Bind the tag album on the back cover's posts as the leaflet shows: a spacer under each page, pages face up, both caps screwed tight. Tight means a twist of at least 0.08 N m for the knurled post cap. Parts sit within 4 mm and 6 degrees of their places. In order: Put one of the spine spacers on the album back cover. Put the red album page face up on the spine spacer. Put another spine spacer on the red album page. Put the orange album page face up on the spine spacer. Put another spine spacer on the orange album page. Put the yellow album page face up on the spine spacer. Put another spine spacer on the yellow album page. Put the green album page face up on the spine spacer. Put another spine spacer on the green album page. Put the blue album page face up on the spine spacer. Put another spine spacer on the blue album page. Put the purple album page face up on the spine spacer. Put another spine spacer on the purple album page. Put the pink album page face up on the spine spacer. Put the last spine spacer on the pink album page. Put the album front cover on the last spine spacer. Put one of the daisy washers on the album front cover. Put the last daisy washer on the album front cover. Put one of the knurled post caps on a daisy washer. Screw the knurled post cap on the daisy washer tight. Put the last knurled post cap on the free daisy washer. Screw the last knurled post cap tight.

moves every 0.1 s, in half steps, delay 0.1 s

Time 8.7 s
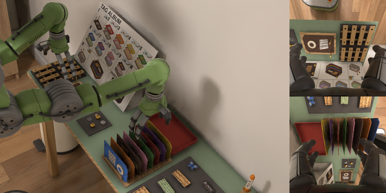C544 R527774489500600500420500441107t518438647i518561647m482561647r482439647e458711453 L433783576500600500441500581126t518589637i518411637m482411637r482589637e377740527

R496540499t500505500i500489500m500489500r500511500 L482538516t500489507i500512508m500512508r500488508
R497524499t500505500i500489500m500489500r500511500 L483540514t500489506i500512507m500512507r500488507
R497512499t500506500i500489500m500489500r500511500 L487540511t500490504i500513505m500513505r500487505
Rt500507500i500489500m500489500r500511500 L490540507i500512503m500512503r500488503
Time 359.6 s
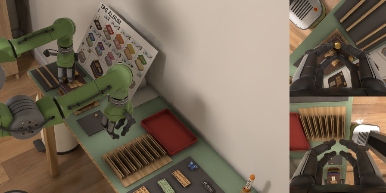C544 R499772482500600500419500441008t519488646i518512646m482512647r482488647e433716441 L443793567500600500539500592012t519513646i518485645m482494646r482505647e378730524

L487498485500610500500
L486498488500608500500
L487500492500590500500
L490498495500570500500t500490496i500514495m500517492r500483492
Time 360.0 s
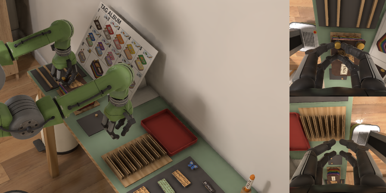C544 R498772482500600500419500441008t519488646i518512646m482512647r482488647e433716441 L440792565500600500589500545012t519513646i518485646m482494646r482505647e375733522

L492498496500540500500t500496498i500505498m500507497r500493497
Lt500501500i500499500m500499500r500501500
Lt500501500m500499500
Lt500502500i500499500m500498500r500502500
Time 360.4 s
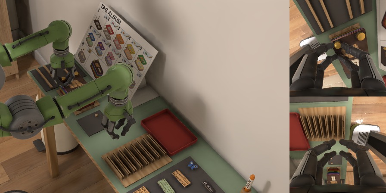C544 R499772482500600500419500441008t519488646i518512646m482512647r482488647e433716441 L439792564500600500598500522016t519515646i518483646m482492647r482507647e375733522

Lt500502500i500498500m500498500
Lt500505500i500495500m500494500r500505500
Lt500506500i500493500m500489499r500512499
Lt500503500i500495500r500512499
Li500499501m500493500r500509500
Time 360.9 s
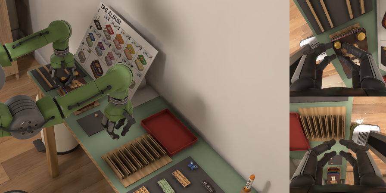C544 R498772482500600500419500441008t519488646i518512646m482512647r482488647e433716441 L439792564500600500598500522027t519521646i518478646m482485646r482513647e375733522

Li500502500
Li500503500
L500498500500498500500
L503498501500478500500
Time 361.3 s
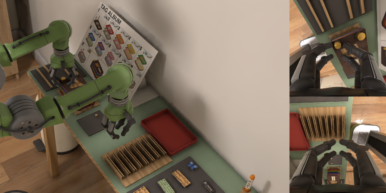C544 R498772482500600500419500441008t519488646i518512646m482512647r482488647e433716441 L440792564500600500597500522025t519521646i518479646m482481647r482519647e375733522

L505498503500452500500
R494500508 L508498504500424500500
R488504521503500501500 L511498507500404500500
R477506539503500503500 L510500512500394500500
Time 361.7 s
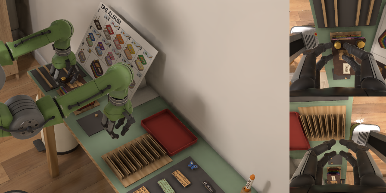C544 R497772484500600501419500441008t519488646i518512646m482512647r482488647e433716442 L441792565500600500572500569025t519521646i518480646m482481647r482520647e377731523

R469510554505500503500 L509498514500392500500
R462514571508500504500 L505498515500392500500
R455514582508500506500 L499498517502392499500
R454514586510500505500 L497498516502392499500
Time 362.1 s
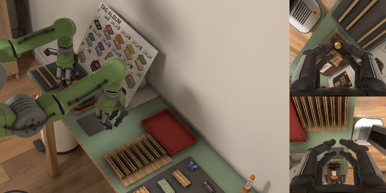C544 R488775501496600506419500441008t519488646i518512646m482512647r482488647e433719446 L443792570500600500488500599025t519521646i518480646m482481647r482519647e379728525

R452516588511500507500 L494500514500390500500
R452516587511500507500 L492500513499392498500r500501500
R452516587510500505500 L489498512499392498500
R452516587510500505500 L486498509500392500500
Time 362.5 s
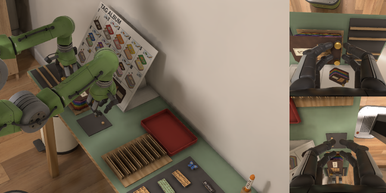C544 R479779518492599511419500441008t519488646i518512646m482512647r482488647e434721453 L441792572501600500425500566025t519521646i518480646m482481647r482520647e379725526

R454514586511500507500 L483498505500392500500
R455514583513500507500 L482498502500392500500
R459514576512500505500 L481500500500392500500
R466512563510500505500 L484498497500392500500
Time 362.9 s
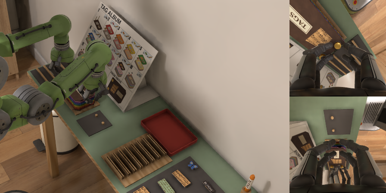C544 R468783539486597518419500441008t519488646i518512646m482512647r482488647e435723461 L437793573500600500402500480025t519521646i518480646m482481647r482520647e377722526

R472512551508500504500e502494527 L485498492500392500500
R473514542 L484498488500392500500
R474516538 L488498487500392500500
R475522533 L488500483500392500500
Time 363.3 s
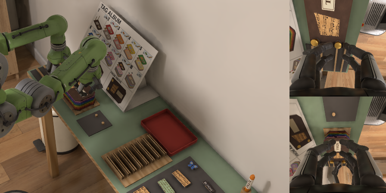C544 R463786548485597520420500441008t519488646i518512646m482512647r482488647e435722467 L435792572500600500440500420025t519521646i518480646m482481647r482520647e375719524

R476522531 L493498483500392500500
R482518523 L496500482500392500500
R488512514 L500498481500392500500
R494510506 L502498480500392500500
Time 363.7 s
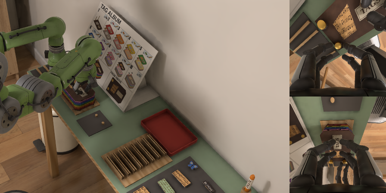C544 R458790553485597520420500441008t519488646i518512646m482512647r482488647e434722471 L434792568500600500518500402025t519521646i518480646m482481647r482520647e373716522

R498508501 L507498483500392500500
R499510498 L510500484500392500500
R499510496 L513498488500394500500
R499510496i500500501 L510498491500410500500
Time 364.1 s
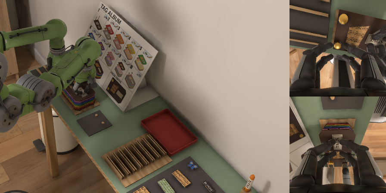C544 R458791554485597521419500441008t519488646i518512646m482512647r482488647e434722472 L436792565500600500584500446025t519521646i518480646m482481647r482520647e374712522

L509498495502434499500t500499500i500501500m500502500r500497500
R499508496501500502500 L505500496500462500500t500496500i500504500m500505500r500495500
Ri500501502 Lr500495500
Lt500496500i500504500m500505500r500495500
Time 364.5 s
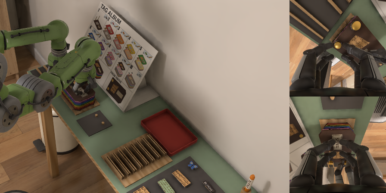C544 R458791554485597521419500441008t519488646i518511646m482512647r482488647e434722472 L437792564500600500597500476019t519517646i518482646m482484647r482516647e375711523

Lt500496500i500504500m500505500r500494500
Rt500501500 Lt500496500i500504500m500505500r500495500
Ri500502502 Lt500501500i500499500m500505500r500494500
Li500499500m500505500r500494500
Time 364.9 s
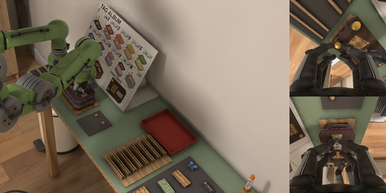C544 R458791554485597521419500441008t519487647i518511646m482512647r482488647e434722472 L437792564500600500597500476017t519516647i518483647m482490647r482510647e375711523

Lm500505500r500494500
R499510496i500503503 Li500501500m500503500r500497500
Lt500494498i500508497m500507496r500493496
Lt500499500i500502500m500503499r500497499
R499510496t500502500i500504503 Lt500501500m500501499r500498499
Lt500496499i500508498m500508497r500491497
Ri500505502 Lt500490496i500516493m500516492r500484492
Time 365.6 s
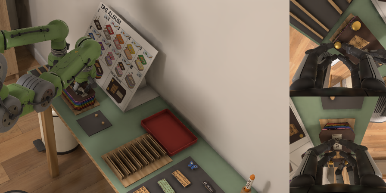C544 R458791554485597521419500441007t519488647i518511647m482512647r482488647e435722472 L437792564500600500597500475016t519516646i518484647m482493646r482506647e375711523

L498500501500510500500t500487495i500520491m500521490r500479489
Rt500501499i500505502 L494500502500534500500
L490498503500562500500t500488495m500520490
Ri500505503 L487498506500588500500t500488495
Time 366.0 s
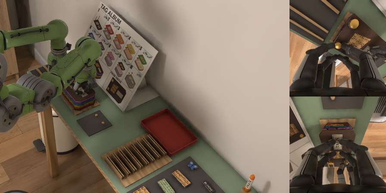C544 R458791554485597521419500441007t519488647i518511646m482512647r482488647e435722472 L436792565500600500583500444012t519515646i518486646m482494646r482505646e374712522

L488500510500602500500
Ri500506503 L491500511502606499500
L492498515502608499500
L497498516500608500500
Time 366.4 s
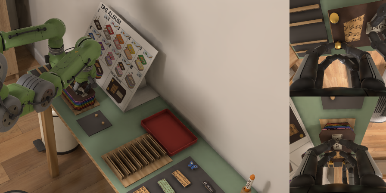C544 R458791554485597521419500441007t519488647i518511646m482512647r482488647e435722472 L434793568500600500527500404012t519515646i518486646m482494646r482505646e373715522

Ri500507503 L500498515500608500500
L503498516500608500500
Rt499501499i500507503 L507500515500608500500
Rt500500499i500507503 L510500512500608500500
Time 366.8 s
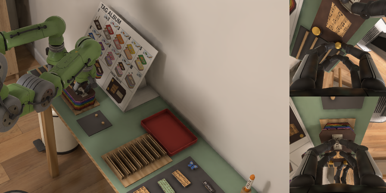C544 R459791554485597521419500441007t518488646i518511646m482512647r482488647e435722472 L434793571500600500448500415012t519515646i518486646m482494646r482505646e375717524

Rt500500499 L511498509500608500500
Rt500500501i500508503 L514498506502606499500
L516498503502606499500
Rt500500501 L517498501500608500500
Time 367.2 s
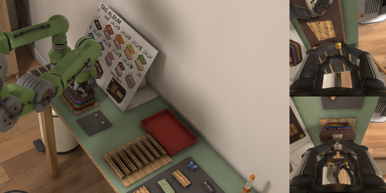C544 R459791554485597521419500441007t518488647i518511646m482512647r482488647e435722472 L437793573500600500402500480012t519515646i518486646m482494646r482505646e377720526

L516500497500608500500
L515500493500608500500
L513498489500608500500
Ri500508504 L513498488500606500500
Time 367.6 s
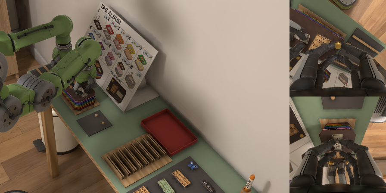C544 R459791554485597521419500441007t518488647i518512646m482512647r482488647e435722472 L441793572500600500419500558012t519515646i518486646m482494646r482505646e379722527

L510498486500606500500
L507500483500608500500
L503500482500608500500
Ri500509504 L500498481500608500500
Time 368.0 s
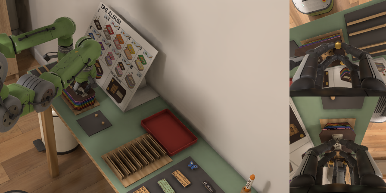C544 R459791554485597521419500441007t518488647i518511646m482512647r482488647e435722472 L443793569500600500487500599012t519515646i518486646m482494646r482505646e379724526

L496500482500608500500
L493500483500608500500
L491498484500606500500
L488498487500606500500
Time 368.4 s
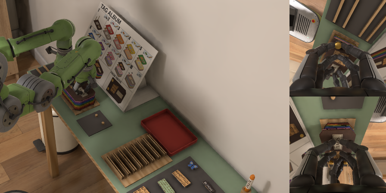C544 R459791554485597521419500441008t518488647i518512647m482512647r482488647e435722472 L442793566500600500564500577012t519515646i518486646m482494646r482505646e377727524

L486500490500598500500
L489500493500580500500
L492498496500554500500t500493497i500510496m500511495r500489495
L495498497500524500500t500499500i500501500m500501500r500499500
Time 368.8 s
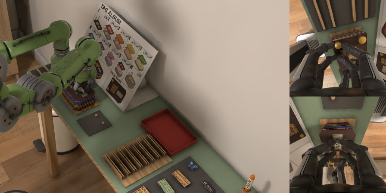C544 R459791554485597521419500441007t518488647i518512647m482512647r482488647e435722472 L439793564500600500596500528012t519515646i518486646m482494646r482505646e375729522

Ri500510503 Lt500501500i500499500m500499500r500501500
Lt500501500i500498500m500499500r500501500
L500500500500500500500t500502499m500498499r500502499
Lt500502500i500498500m500498500
Ri500509504 Lt500506500i500494500m500491500r500509500
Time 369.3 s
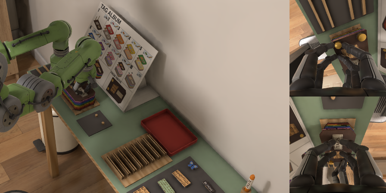C544 R459791554485597521419500441008t518488647i518512646m482512647r482488647e435722472 L439793564500600500597500525017t519517646i518484646m482492646r482507647e375729522

Lt499504500m500489500r500512500
Lt499502500i500497500m500490500
Lt500498500i500500501
Li500501500r500503500
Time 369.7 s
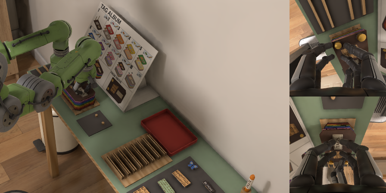C544 R459791554485597521419500441008t518488647i518512646m482512647r482488647e435722472 L439793564500600500597500525026t518521646i518479646m482482647r482518646e375729522

Li500501500
L502498499500492500500
L504498501500476500500
L507498502500458500500
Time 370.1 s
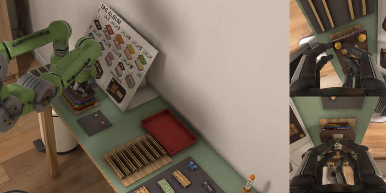C544 R459791554485597521419500441008t518488647i518512646m482512647r482488647e435722472 L440793565500600500595500530023t519519646i518480646m482480647r482520646e375729522

L508498504500442500500
L508500504500438500500
L505500503500448500500
L505498503502466499500
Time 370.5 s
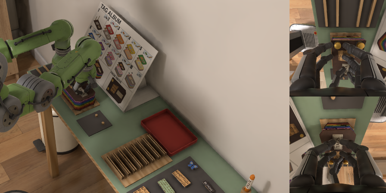C544 R459791554485597521419500441008t518488647i518512646m482512647r482488647e435722472 L441793566500600500572500569023t519519646i518480646m482480647r482520646e377727523

L503498501502484499500
L499500498500496500500
hold
hold
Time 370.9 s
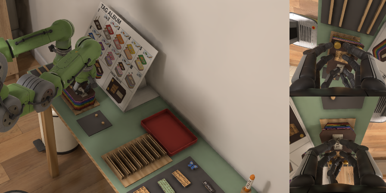C544 R459791554485597521419500441008t518488647i518512646m482512647r482488647e435722472 L442793566500600500567500574023t519519646i518480646m482480647r482520646e377727524

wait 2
L499498498500502500500t500498500i500502500m500503500r500498500
Lt500496500i500505500m500505500r500495500
Ri500509505 Lm500505500
Lt500496501i500505500m500505500r500495500
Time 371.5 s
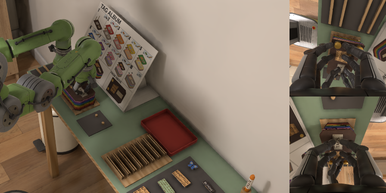C544 R459791554485597521419500441008t518488647i518512647m482512647r482488647e435722472 L442793566500600500568500573017t519516646i518483647m482484647r482516647e377727524

Lt500496500i500505500m500505500r500495500
Ri500510504 Lt500501500i500500499m500505500r500495500
Ri500510503 L500500500m500505500r500495500
Lm500505500r500495500
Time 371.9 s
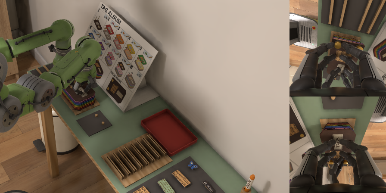C544 R459791554485597521419500441008t518488647i518512647m482512647r482488647e435722472 L442793566500600500568500573017t519517647i518483646m482490647r482510647e377727524

Lm500505500r500495500
Li500499501m500505500r500495500
Lt500496498i500505498m500506497r500494497
L499498498500508500500t500485494i500520492m500520489r500481489
